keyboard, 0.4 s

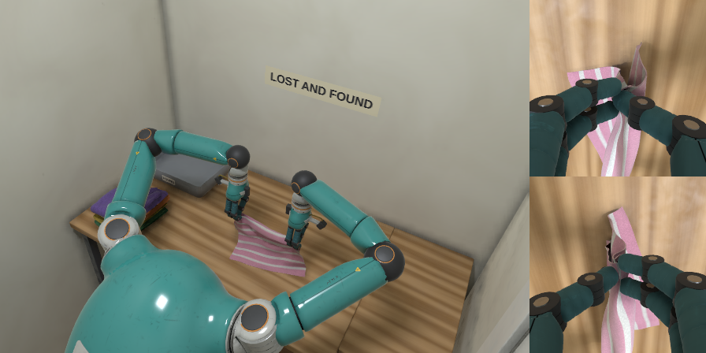R 136 954 865, 0 100 -1, -52 -1 -85, 0, tips 0 -8 143, 12 8 145, -12 8 145. L -53 957 983, -1 100 0, 53 0 85, 0, tips 0 5 142, 12 -5 144, -12 -6 144. Base. Camera 1885, 2 63 78, 100 -4 0

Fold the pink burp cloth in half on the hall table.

R> d16 f30 w25 L> d17 f30 w26
